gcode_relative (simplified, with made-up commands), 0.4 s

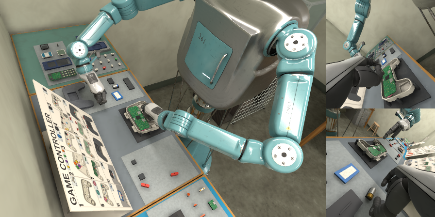R 503 -171 28, 0 0 -100, -14 99 0, 20, tips 17 22 106, 17 69 107, 6 44 73. L 379 55 77, 4 -24 -97, -17 96 -24, 0, tips 33 -78 95, 29 -110 122, 5 -40 64. Base. Camera 687 462 756, -44 -49 -76, -84 52 15

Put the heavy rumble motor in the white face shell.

T1 G91 G1 X-6.0 Y-1.9 Z-18.0 A0.0 B0.0 C0.0 S20.1
T1 M100 (index) 0.2 2.3 0.9
T1 M100 (middle) 0.0 0.0 1.3
